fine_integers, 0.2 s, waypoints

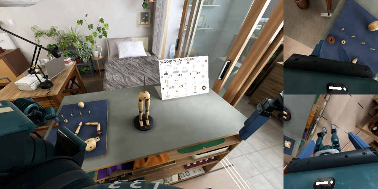R 326 -133 363, 0 0 -100, 0 -100 0, 110. L 170 679 72, 20 38 -90, 88 -47 -1, 47. Base. Head 31 38. Camera 102 45 570, 67 41 -62, 52 -86 0
32601,-13298,36324,-31395,11,-10,11000,16972,67892,7202,-24526,-14664,-5489,4739,0,0,0,5446,6709

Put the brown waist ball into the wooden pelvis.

32642,-13304,36304,-31398,10,-5,11000,17237,68409,5901,-24602,-14560,-5541,4739,5,5,0,5440,6710
